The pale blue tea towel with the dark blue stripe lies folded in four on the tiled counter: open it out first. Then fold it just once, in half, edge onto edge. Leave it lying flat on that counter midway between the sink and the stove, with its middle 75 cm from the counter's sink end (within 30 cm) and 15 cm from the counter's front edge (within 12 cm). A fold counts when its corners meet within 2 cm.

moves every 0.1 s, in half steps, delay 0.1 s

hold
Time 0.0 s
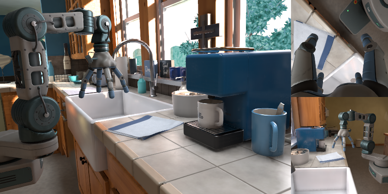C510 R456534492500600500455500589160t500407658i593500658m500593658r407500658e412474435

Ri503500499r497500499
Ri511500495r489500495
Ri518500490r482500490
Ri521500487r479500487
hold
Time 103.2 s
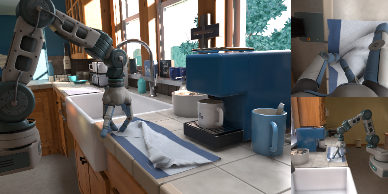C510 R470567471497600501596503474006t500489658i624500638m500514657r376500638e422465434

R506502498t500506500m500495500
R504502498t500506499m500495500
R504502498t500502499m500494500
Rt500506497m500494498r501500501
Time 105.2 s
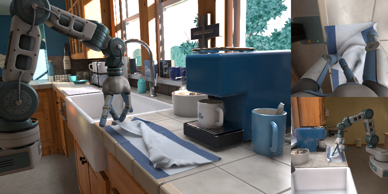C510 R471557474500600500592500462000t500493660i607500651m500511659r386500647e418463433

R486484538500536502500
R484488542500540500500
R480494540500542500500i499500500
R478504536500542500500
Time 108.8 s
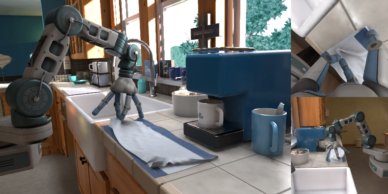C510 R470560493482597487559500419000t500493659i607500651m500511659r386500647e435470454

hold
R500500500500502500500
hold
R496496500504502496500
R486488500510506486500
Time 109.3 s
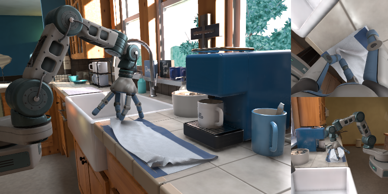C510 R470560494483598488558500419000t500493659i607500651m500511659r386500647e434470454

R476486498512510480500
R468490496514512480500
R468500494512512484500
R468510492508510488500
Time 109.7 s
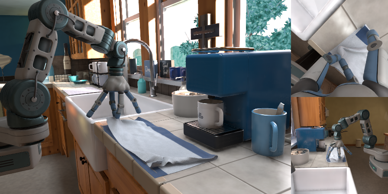C510 R465559493495600497552500415000t500493659i607500651m500511659r386500647e426466447

R472516494504508494500
R478520496502506496500
R488520494
R496520492500502500500
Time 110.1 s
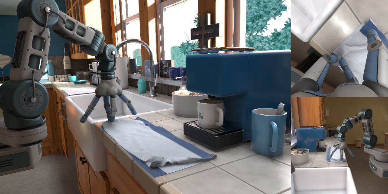C510 R460562492500600500547500412000t500493659i607500651m500511659r386500647e420464442

R502518492
R504514492
R504508492
hold
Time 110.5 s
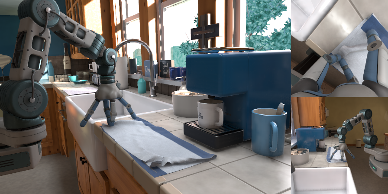C510 R460566490500600500547500412000t500493659i607500651m500511659r386500647e420464442

hold
hold
R498500502t500506497i502500499m500492496r499500499
R496500506t500494499i508500495m500502497r495500496
R496500508t500484499i512500492m500512499r491500493
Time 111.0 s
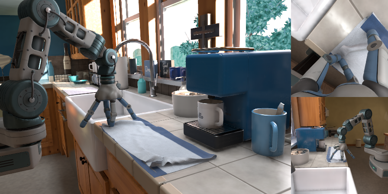C510 R460566490500600500547500412000t500493659i608500650m500511659r386500646e420464442

R496500508t500483500i512500491m500515499r491500492
R498500506t500486499i510500492r495500495
R498500506i507500494r497500497
R496500506
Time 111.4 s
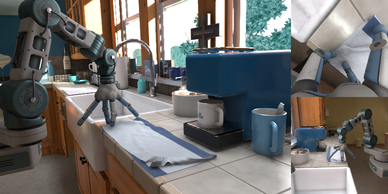C510 R459566492500600500547500412030t500475658i621500640m500525657r377500639e421464443

R496500508
R496500508
R498502506
R496502506
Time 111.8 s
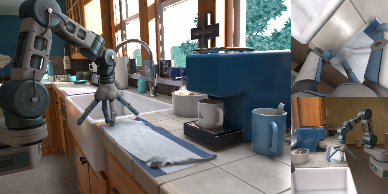C510 R458566493500600500547500412033t500474657i624500638m500526657r376500638e421464444

R496500506
hold
hold
hold
R500480502t500505500m500496500
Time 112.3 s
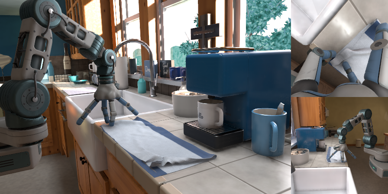C510 R458566494500600500547500412034t500474657i624500638m500526657r376500638e421464444

R502460498500498500500
R512448478500488500500t500505500m500496500
R524448454500474500500t500504500m500495500
R540458428500460500500t500502499m500498499
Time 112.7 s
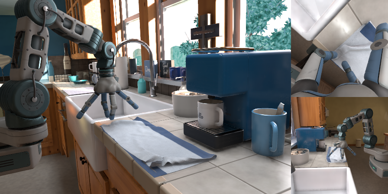C510 R460558491500600500552500415024t500479657i624500638m500522657r376500638e419463441

R552472408500450500500t500504498i495500504m500494497r505500504
R558480398498444500500t500501500i500500501m500498500r500500501
R558484398498442500500t500503499i497500503m500495498r503500503
R556488400498442500500i494500505m500497499r506500505
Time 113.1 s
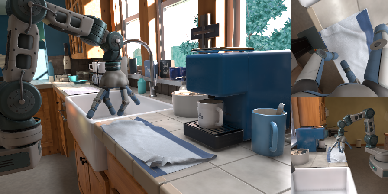C510 R470551472500600500580500440017t500482656i622500640m500518656r378500640e416462432

R556494398500442498500t500498501i502500498m500503501r498500498
R554500398500442498500t500500501i502500498m500500501r498500498e512510468
R552504400498442500500t500501500i497500502m500498500r503500502
R552512402498444500500i493500505m500496499r507500505
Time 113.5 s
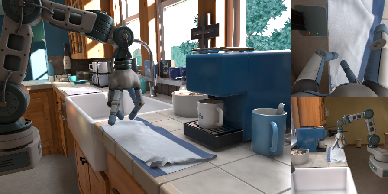C510 R482550450500600501598500479016t500482657i622500640m500517656r378500640e417463425

R552518404498444498500t500499501i503500497m500502502r497500497
R550520404500442498500t500498501i506500495r494500495
R548522406500444498500i505500496
R542528418498454498500i503500498m500502500
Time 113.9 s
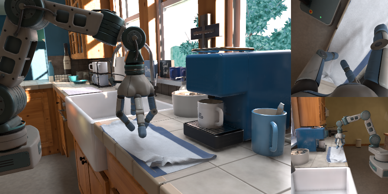C510 R493554429500600501598500521016t500482657i622500639m500517657r378500639e424467420

R536532432498466498500m500501500
R526534450498480498500
R516536466
R512534476
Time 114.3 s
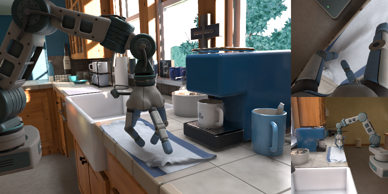C510 R500561415500600500591500542018t500482657i624500638m500518657r376500638e431471415

R508528482500500500500
R504516490e506512492
hold
hold
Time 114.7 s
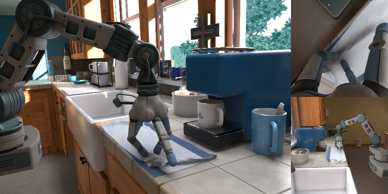C510 R501566412500600500591500542018t500482657i624500638m500518658r376500638e434474413

hold
R506500488
R512500474
R514500468
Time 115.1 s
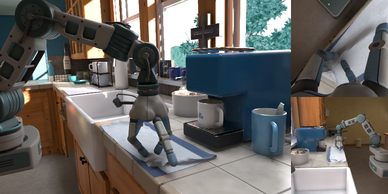C510 R502566410500600500591500542018t500482657i624500638m500518658r376500638e434474413

R514500468
R514500470
R514500468
R514500468
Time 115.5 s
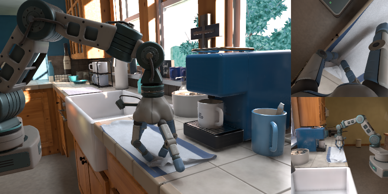C510 R505566404500600500591500542018t500482657i624500638m500518658r376500638e437476410

R514500470
R514500470
R514500470
R514500468
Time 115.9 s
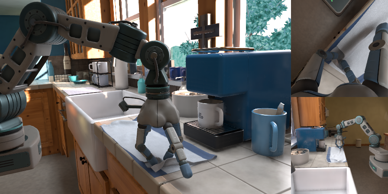C510 R508566396500600501591500542018t500482657i624500638m500518658r376500638e440479407

R514500468
R514500468
R514498470
R516482478
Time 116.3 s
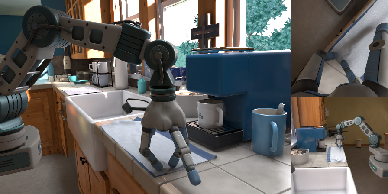C510 R511566389500600501591500542018t500482657i624500638m500518658r376500638e443481404

R516466490
R514456512
R514454536
R512458554
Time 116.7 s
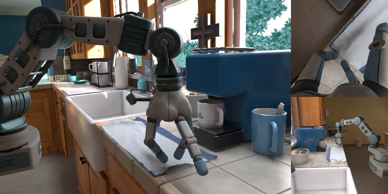C510 R514559390500600501591500542018t500482657i624500638m500518658r376500638e444481405

R508466562e498490528
R504474556e498494522
R502480542
R502490522
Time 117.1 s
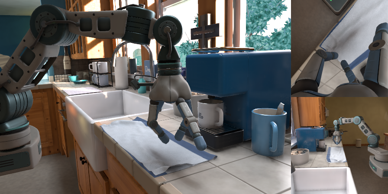C510 R516551403500600500591500542018t500482657i624500638m500518658r376500638e444479411

hold
R500500500
hold
R500502504t500494500m500506500
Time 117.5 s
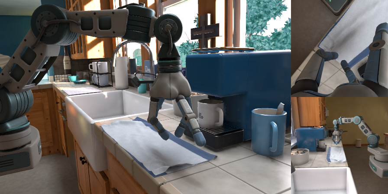C510 R516551403500600500591500542018t500482657i624500638m500518658r376500638e444479412

R496510516496498498500t500482500m500518500
R490518532492498496500t500483500
R484526544488496494500m500512500
R482530548488496494500t500496500
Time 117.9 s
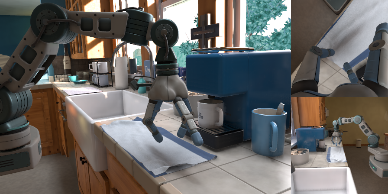C510 R514554408502600497590500543049t500465657i624500638m500534658r376500638e443477414

R484534544490496496500
R488536536492498496500
R494536524
R496532512
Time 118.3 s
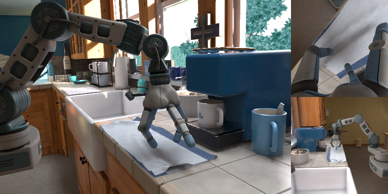C510 R512561416506599490589500545054t500463657i624500638m500536658r376500638e440475420

R498524504500500500500
R500518500
R500514500
R500512500
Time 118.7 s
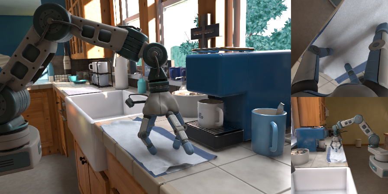C510 R511566417506599489589500545054t500463657i624500638m500537658r376500638e440476421

R500508500
Rm500501500
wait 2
R514506482
R526506462t500499501
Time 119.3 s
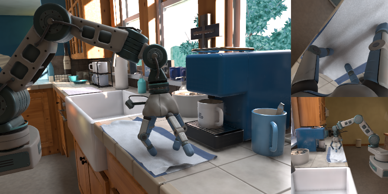C510 R511567417506599489589500545054t500464657i624500638m500537657r376500638e441476421

R536506448
R538506442
R538506440
R536506438
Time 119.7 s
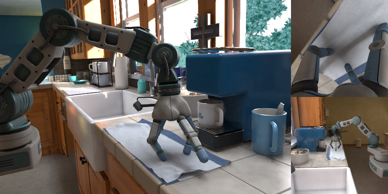C510 R519567407505599490589500545054t500464657i624500638m500537657r376500638e446480418

R536506434e530532474
R536506436m500501501e530538474
R534506436t500498501
R534506436t500498500
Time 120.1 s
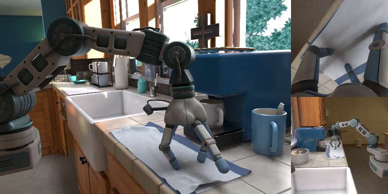C510 R526567394505599490589500545054t500464658i624500638m500537657r376500638e453486413

R534506434
R532506436m500502500
R528506444
R522506454498500500500
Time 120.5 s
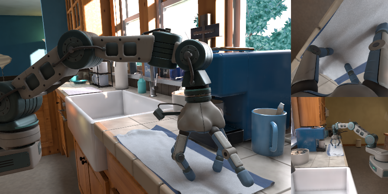C510 R533567381505599490589500545055t500463657i624500638m500536657r376500638e460495409

R514506474t500499501
R506506490
hold
Rm500502501
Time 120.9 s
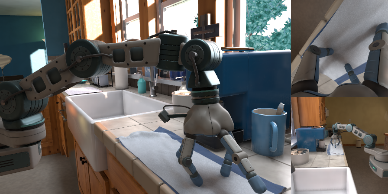C510 R535567376505599489589500545055t500463657i624500638m500537657r376500638e465500409

R500504498
R500486498
R498468504
R486456524502506500500t500501500m500501500
